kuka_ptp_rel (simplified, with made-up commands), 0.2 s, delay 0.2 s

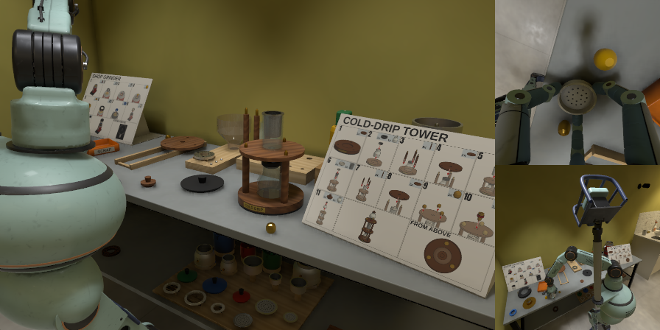R joints -56 60 82 -11 34 72, 284 488 18, 0 0 -100, 99 -12 0, 54, tips 0 -36 146, 30 17 146, -30 17 146. Torso joints 280. Base. Camera -472 -760 473, 79 51 -34, 54 -84 0

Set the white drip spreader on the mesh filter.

PTP_REL {A1 -0.13, A2 -2.38, A3 1.24, A4 0.29, A5 1.13, A6 -0.23}
GRIP(39.5)
